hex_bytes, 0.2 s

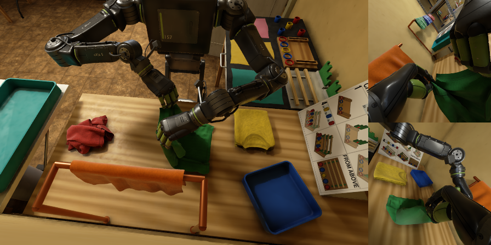R -50 560 433, 20 97 -15, 76 -25 -60, 0, tips 15 48 120, 21 59 125, 4 53 123, -13 53 122, -27 55 109. L -59 563 280, -32 94 -10, 90 34 28, 0, tips 15 -50 121, 24 -61 127, 4 -50 122, -13 -50 122, -28 -52 109. Base. Camera 812, 0 86 52, 100 0 0

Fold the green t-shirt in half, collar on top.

76A6E78D38687FD80BFFF80080080080080080080080080080080080080080080086977294F7C27F97ECFFA800800800800800800800800800800800800800800800800800800
